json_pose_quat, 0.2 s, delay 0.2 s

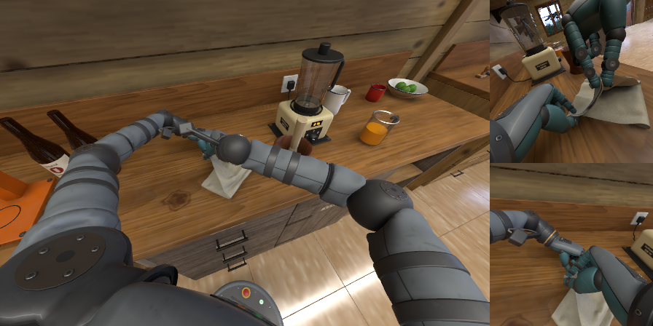R 401 302 107, -11 52 -84, 94 34 9, 0, tips 15 38 126, 17 53 126, 6 45 63, -10 43 56, -22 42 51. L 467 317 21, -11 -41 -91, -62 74 -26, 0, tips 15 -36 125, 16 -56 126, 6 -43 74, -10 -40 67, -21 -39 60. Camera 125 37 489, 59 28 -76, 43 -90 0
{"right": {"position": [0.401, 0.302, 0.107], "rotation": [0.202, -0.542, -0.793, -0.193], "gripper": 0.000, "thumb": [0.015, 0.038, 0.126], "index": [0.017, 0.053, 0.126], "middle": [0.006, 0.045, 0.063], "ring": [-0.010, 0.043, 0.056], "little": [-0.022, 0.042, 0.051]}, "left": {"position": [0.467, 0.317, 0.021], "rotation": [0.119, 0.311, -0.925, 0.181], "gripper": 0.000, "thumb": [0.015, -0.036, 0.125], "index": [0.016, -0.056, 0.126], "middle": [0.006, -0.043, 0.074], "ring": [-0.010, -0.040, 0.067], "little": [-0.021, -0.039, 0.060]}}

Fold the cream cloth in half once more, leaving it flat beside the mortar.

{"right": {"thumb": [0.017, 0.054, 0.120], "index": [0.019, 0.038, 0.121], "little": [-0.021, 0.042, 0.051]}, "left": {"position": [0.465, 0.319, 0.020], "thumb": [0.015, -0.042, 0.125], "index": [0.018, -0.047, 0.124]}}
